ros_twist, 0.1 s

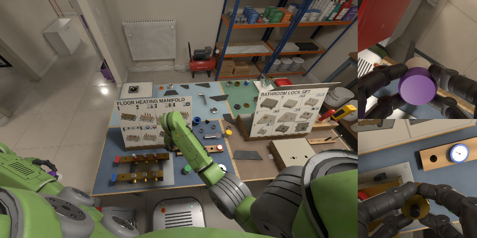R 402 -10 157, 0 0 -100, -22 -98 0, 0, tips 20 -7 143, 18 8 144, -18 8 144, -18 -12 145. L 300 557 203, 0 0 -100, 86 51 0, 21, tips 18 19 145, 18 -18 145, -18 -17 145, -18 18 145. Base. Head -6 54. Camera 105 -5 843, 58 -6 -81, -10 -99 0

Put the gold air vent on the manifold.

right_twist: {linear: {x: -0.012, y: 0.069, z: 0.015}, angular: {x: 0.02, y: 0.03, z: 1.51}}
right_gripper: {position: 0.000}
right_thumb: {thumb_x: 0.000, thumb_y: 0.000, thumb_z: 0.000}
right_index: {index_x: 0.000, index_y: 0.000, index_z: 0.000}
right_middle: {middle_x: 0.000, middle_y: 0.000, middle_z: 0.000}
right_ring: {ring_x: 0.000, ring_y: 0.000, ring_z: 0.000}
left_twist: {linear: {x: 0.000, y: 0.000, z: 0.000}, angular: {x: 0.00, y: 0.00, z: 0.00}}
left_gripper: {position: 0.007}
left_thumb: {thumb_x: 0.000, thumb_y: 0.000, thumb_z: 0.000}
left_index: {index_x: 0.000, index_y: 0.000, index_z: 0.000}
left_middle: {middle_x: 0.000, middle_y: 0.000, middle_z: 0.000}
left_ring: {ring_x: 0.000, ring_y: 0.000, ring_z: 0.000}
cmd_vel: {linear: {x: 0.000, y: 0.000}, angular: {z: 0.00}}
head: {pan: 0.00, tilt: 0.00}
